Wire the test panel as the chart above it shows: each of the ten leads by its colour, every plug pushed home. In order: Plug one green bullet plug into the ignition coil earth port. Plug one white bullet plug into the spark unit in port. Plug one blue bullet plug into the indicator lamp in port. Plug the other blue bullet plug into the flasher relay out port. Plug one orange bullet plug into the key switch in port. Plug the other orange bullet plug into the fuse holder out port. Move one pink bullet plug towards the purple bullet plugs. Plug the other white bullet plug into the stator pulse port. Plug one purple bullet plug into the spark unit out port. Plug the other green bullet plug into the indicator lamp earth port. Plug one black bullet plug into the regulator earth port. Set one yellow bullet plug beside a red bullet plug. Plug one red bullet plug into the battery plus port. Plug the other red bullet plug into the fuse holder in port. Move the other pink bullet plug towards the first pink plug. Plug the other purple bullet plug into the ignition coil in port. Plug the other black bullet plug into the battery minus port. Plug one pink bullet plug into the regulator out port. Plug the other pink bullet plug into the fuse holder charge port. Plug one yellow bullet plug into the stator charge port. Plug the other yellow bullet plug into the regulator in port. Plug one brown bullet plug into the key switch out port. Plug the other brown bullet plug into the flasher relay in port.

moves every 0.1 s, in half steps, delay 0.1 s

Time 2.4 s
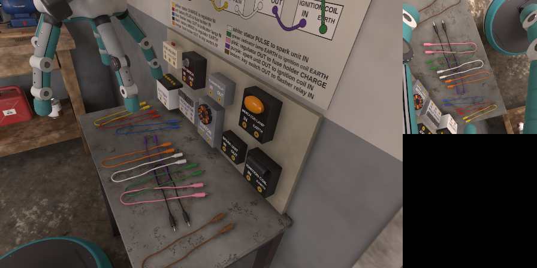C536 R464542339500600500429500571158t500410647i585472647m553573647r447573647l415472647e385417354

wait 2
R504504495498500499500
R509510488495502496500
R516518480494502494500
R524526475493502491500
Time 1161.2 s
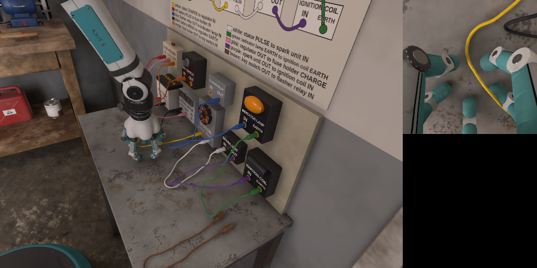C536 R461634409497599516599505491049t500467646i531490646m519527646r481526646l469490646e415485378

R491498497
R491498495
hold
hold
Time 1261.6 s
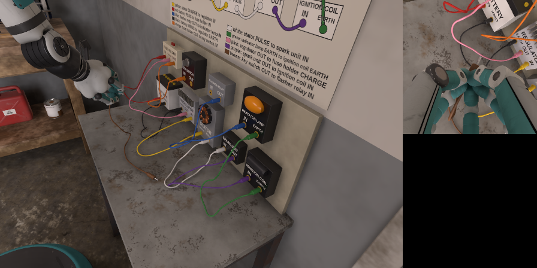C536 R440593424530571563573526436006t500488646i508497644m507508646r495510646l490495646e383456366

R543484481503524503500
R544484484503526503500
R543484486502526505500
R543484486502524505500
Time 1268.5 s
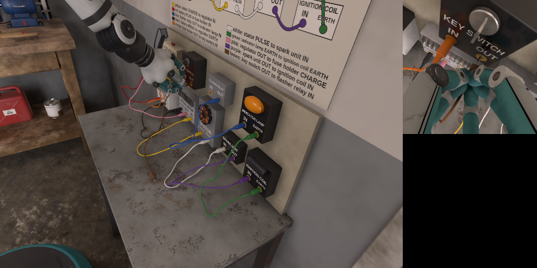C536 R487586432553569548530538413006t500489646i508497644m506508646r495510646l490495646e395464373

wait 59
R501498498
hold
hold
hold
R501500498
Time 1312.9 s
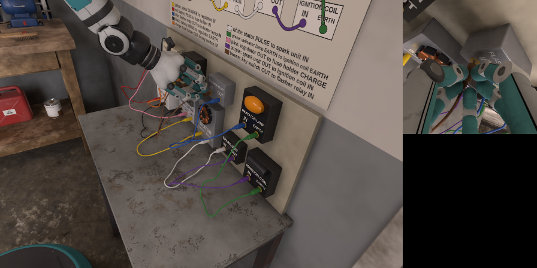C536 R502581412577560521533490406018t500483647i515495646m510513647r490514647l484494646e396464372

R499506496502498494500i501500500l498500500
R499504496502498494500l499500500
R499504497505498493500
R499504497505498493500
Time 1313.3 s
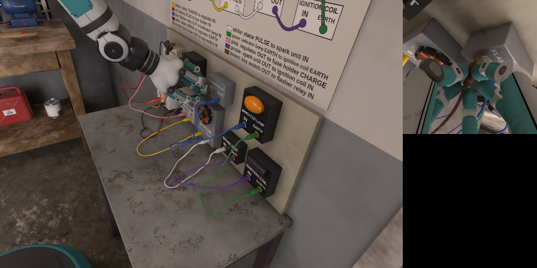C536 R503583412579557523534490407019t500483647i516495646m510514647r490514647l483494647e397465372

R499502497504498495500l501500500
R499500497
hold
hold
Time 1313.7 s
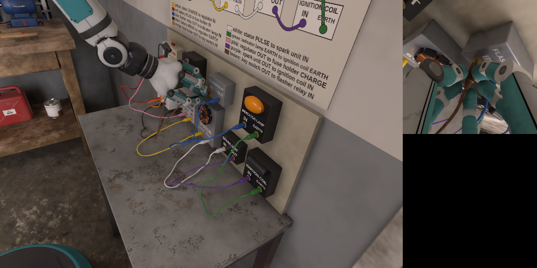C536 R503583412580554525535491407019t500482647i517495646m510514647r490514647l484494647e398466372

Rt500502500i499500500m499499500r501498500l502501500
Rt500505500i495501500m497496500r503496500l505502500
Rt500505500r503496500
Rt500505500i495502500m497496500r503495500l505502500
Rt500505500i495502500m497495500r503495500l501500500
Rt500506500i495502500m497495500r500499500
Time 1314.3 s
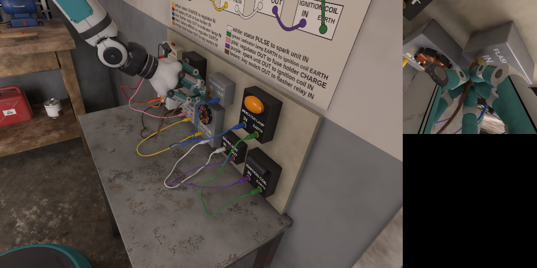C536 R502584412580554525535491407010t500487647i512496647m508511647r492511647l487496647e398466372

Rt500500499i494502499r500500499l500500499
Rt500505497i493502496m496494496r506493496l508503497
Rt500509495i489503493m493490493r509488493l514504494
Rr509488493
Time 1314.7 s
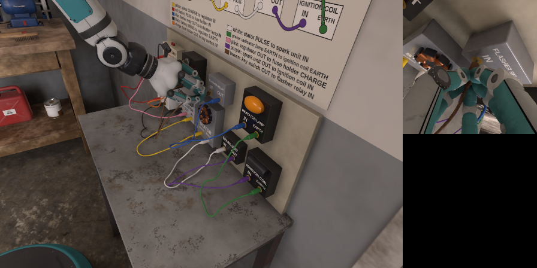C536 R502583412580554525535491407008t500488647i510497648m506509648r492511648l487496648e398466372

Rt500509495i489504493m493490493l513505493
Rt500510495i488504493m492489492r509487492l514505492
Rt500511494i486504492m491488491r510486491l515505491
Rr510486490
R502498501500502500500i486504491
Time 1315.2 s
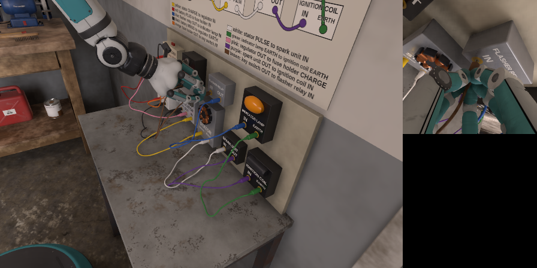C536 R502583412580554525535491407005t500490647i510497647m506508648r493509648l489496648e398466372

R506498502
R508498503500502500500
R509498503
R509498503
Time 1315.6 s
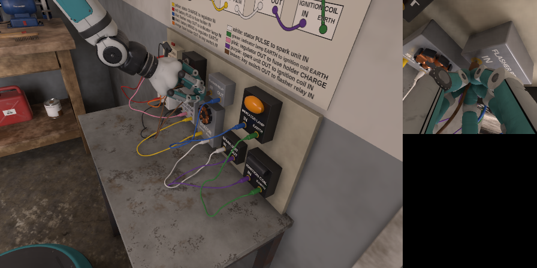C536 R503583412581554524534491406005t500490647i510497647m506508647r493509648l489496648e398466372

R511498504
R513498505
R513498505
R513498505
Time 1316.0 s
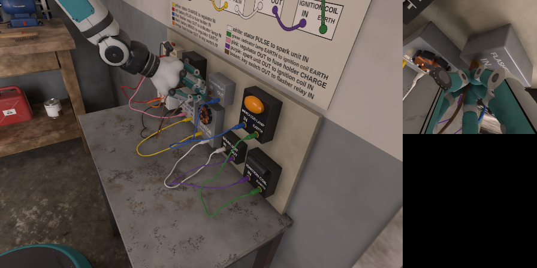C536 R504583413581554524534491406005t500490647i509497647m505508647r494509648l489496648e399467373

hold
R513498505
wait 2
R508498501
R506498500
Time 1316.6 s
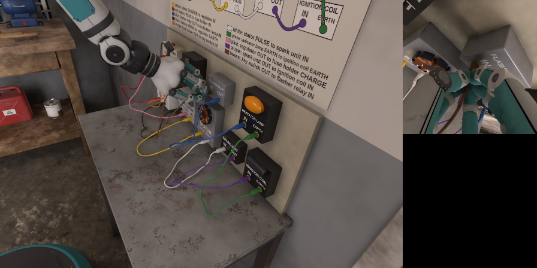C536 R504583413580554524534491406005t500490647i509497647m505508647r494510648l489496648e399467373

R503498499
R501496496
R499498496
R498498495
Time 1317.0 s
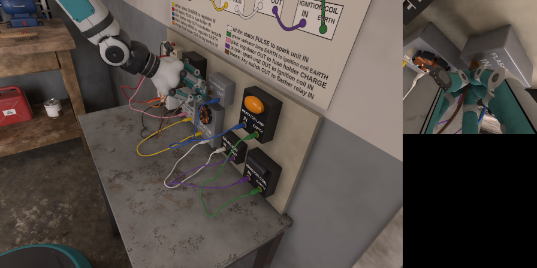C536 R504583413580554524534491406005t500490647i509497647m505508647r494510648l489495648e399467372

R498498495
hold
hold
R497498497t500508495i488503493m495491494r508488492l512506492
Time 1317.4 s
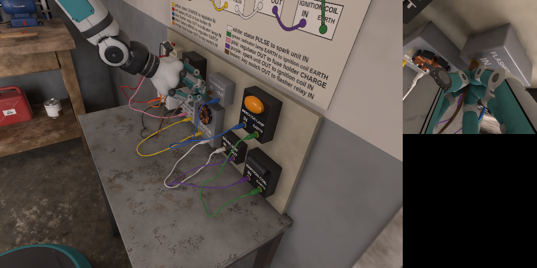C536 R503583412581554524534491406003t500491647i510498647m504507646r494509648l490495648e399466372

R495498496t500505497i493502496m497495497r505492495l508504495
R493496495t500497499i501499499m503503500r499500498l500502498
R489492494t500498500i501499500r499499499l500502499
R483484494t500496500i503498500m504505501r497502499l497501499
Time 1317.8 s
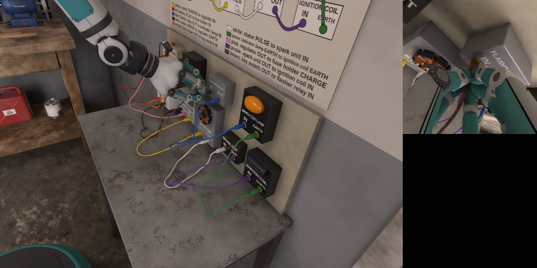C536 R503583412581554524534491406005t500489646i511497647m505507646r494510647l489495647e398466372

R481478495t500494500i506497500m505507501r495505499l494500499
R481480495t500491500i509497500m506508501r493509498l490499498
R479482494t500491500i509497500m505507500r493509499l489498498
R474480491i506498500m504505500r496505500l494498500
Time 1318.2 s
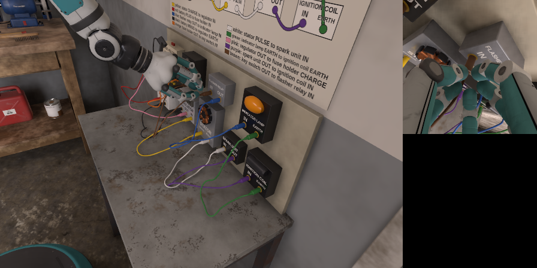C536 R499579411581554524534491406022t500481646i517495647m511515647r488516646l481495646e394463371

R469474485502500501500r499501501l498499501
R466470481
R467470480504498501500t500498500i503499500m502502500r499501500l499499500
R467472480503498503500t500495500i505498500m503504500r498504500l496498500
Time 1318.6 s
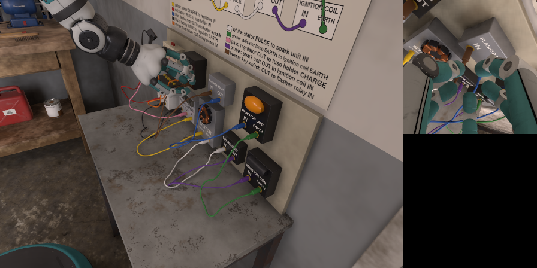C536 R492574408580554525534492406030t500477646i522493646m514518647r486519646l477493646e388458368

R465472479503500503500t500498500i502499500m501502500r499502500l499499500
R464472481t500496500i504499500m502504500r498503500l497499500
R464472483t500498500i502499500m501502500
R466472483t500495500i505498500m503504500r497504500l495498500
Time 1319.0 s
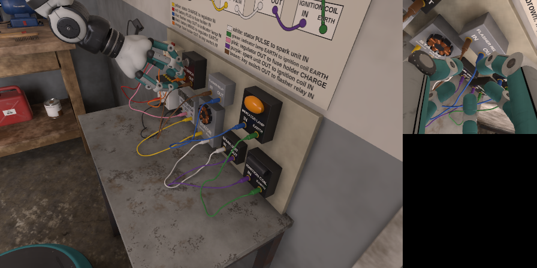C536 R485568404580555526535495406038t500473646i526492646m516522646r484522646l474492646e379453363

R466472483t500498500i502499500m501502500r499502500l498499500
R464474481499500502500t500496500i504499500m503504500r497504500l496499500
R463474480t500498500i502499500m502502500r499502500l498499500
R466474481t500495500i505499500m503504500r497504500l495498500
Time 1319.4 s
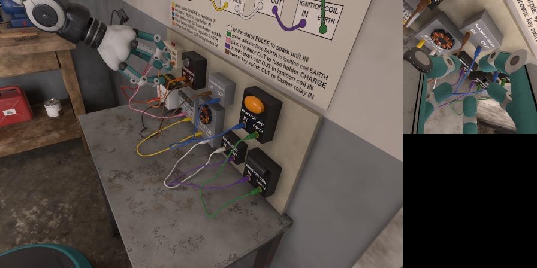C536 R477562401579555526535495406047t500468646i530490646m518525646r482525646l471490646e369450359

R471478485t500493500i507498500m504506500r496506500l493498500
R479484488t500490500i510497500m506508500r494508500l490497500
R486490491t500489500i511496500m507509500r493509500l489497500
R494494494t500489500i511496500m507509500r493509500l489496500
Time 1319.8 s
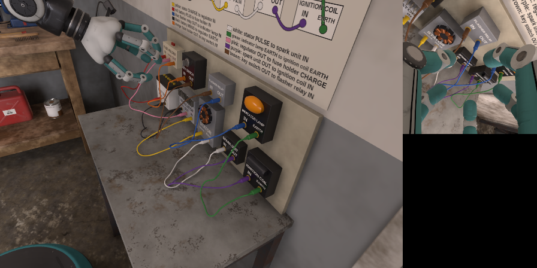C536 R471558398579555526535495406064t500459646i538488646m523532647r477532646l462488646e360447355

Rt500489500i511496500m507509500r493509500l489496500
Rt500489500i511497500m507509500r493510500l489496500
Rt500489500i511497500m507510500r493510500l489497500
Rt500489500i511496500m507510500r493510500l489497500
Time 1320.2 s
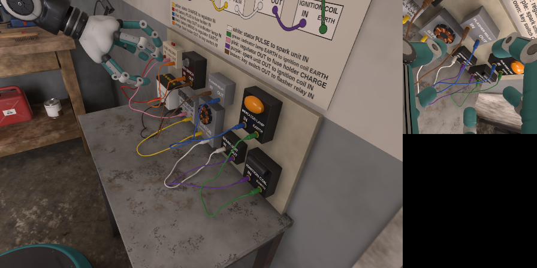C536 R471557398579555526535495406092t500445647i551484647m532543647r469543646l449483646e359447354

Rt500489500i511496500m507510500r493509500l489497500
Rt500489500i511496500m507509500r493509500l489496500
Rt500489500i511496500m507509500r493509500l489496500
Rt500489500i511497500m507509500r493510500l489496500
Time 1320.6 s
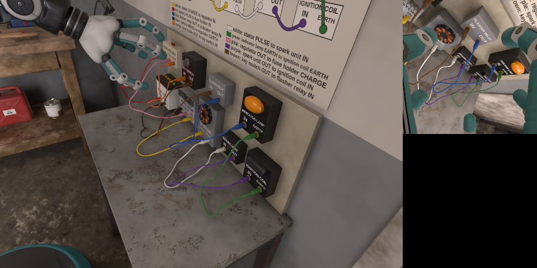C536 R471557398579555526535495406120t500431647i564479647m540555647r460555647l436479647e359447354

Rt500489500i511497500m507510500r493510500l489496500
Rt500488500i511497500m506509500r493509500l489497500
Rt500489500i511496500m506509500r494509500l489497500
Rt500492500i509497500m505508500r495507500l491497500
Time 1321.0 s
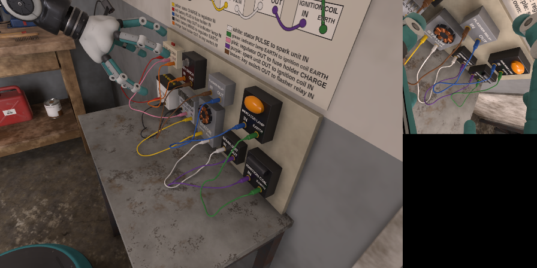C536 R471557398579555526535495406150t500416647i578475647m549567647r451567647l422475647e359447354

hold
hold
hold
hold
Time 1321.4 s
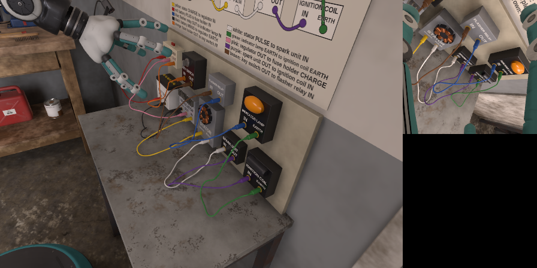C536 R471557398579555526535495406158t500410647i586472647m553573647r447573647l414472647e359447354

hold
hold
hold
hold
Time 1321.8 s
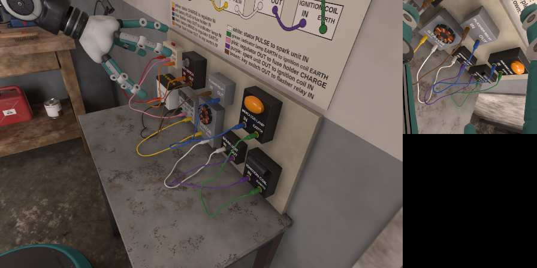C536 R471557398579555526535495406158t500410647i586472647m553573647r447573647l414472647e359447354

hold
hold
hold
hold
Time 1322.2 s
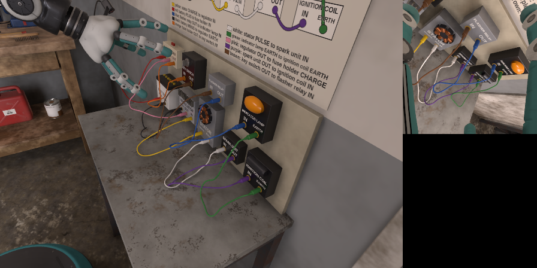C536 R471557398579555526535495406158t500410647i586472647m553573647r447573647l414472647e359447354

done
